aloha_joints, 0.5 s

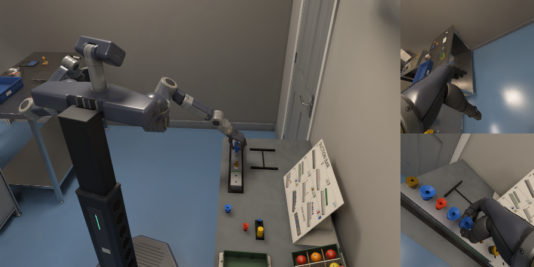R joints -14 87 121 86 -76 -22 -17, 490 -469 943, 2 0 -100, 40 -92 0, 22, tips 14 28 124, 24 64 126, 6 66 125, -10 43 56, -22 41 51. L joints 85 76 -60 109 56 -98 43, 426 451 1184, 0 -1 -100, -82 -57 0, 96, tips 15 12 123, 21 -106 124, 4 -106 125, -13 -107 122, -28 -104 102. Torso joints 691. Base. Camera -927 -802 2023, 77 30 -56, 35 -94 -2
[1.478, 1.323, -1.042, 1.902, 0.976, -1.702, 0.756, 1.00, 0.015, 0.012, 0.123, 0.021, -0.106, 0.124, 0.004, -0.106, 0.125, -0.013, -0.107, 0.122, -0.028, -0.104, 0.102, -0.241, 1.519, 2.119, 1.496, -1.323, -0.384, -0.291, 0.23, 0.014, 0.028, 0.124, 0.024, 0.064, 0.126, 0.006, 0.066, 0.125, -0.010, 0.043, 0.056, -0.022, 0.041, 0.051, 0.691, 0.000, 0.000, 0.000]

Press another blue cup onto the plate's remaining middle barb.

[1.473, 1.326, -1.043, 1.901, 0.975, -1.704, 0.760, 1.00, 0.015, 0.012, 0.123, 0.021, -0.106, 0.124, 0.004, -0.106, 0.125, -0.013, -0.107, 0.122, -0.028, -0.104, 0.102, -0.231, 1.485, 2.127, 1.465, -1.305, -0.373, -0.287, 0.06, 0.019, 0.068, 0.106, 0.021, 0.044, 0.118, 0.005, 0.044, 0.115, -0.010, 0.043, 0.056, -0.022, 0.041, 0.051, 0.691, 0.000, 0.000, 0.000]
